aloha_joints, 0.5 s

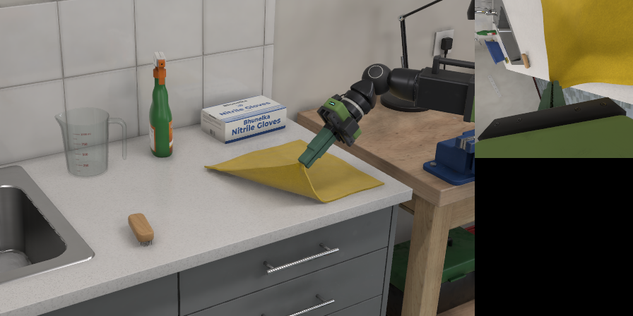R joints 13 93 48 -68 20, 781 8 1023, 53 58 -62, -43 -44 -79, 2. Torso joints 680. Camera 572 1633 1777, 20 -89 -42, -97 -23 2
[0.233, 0.093, 0.843, -1.182, 0.354, 0.02, 0.680]

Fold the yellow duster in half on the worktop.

[0.470, 0.039, 1.062, -1.340, 0.547, 0.03, 0.680]
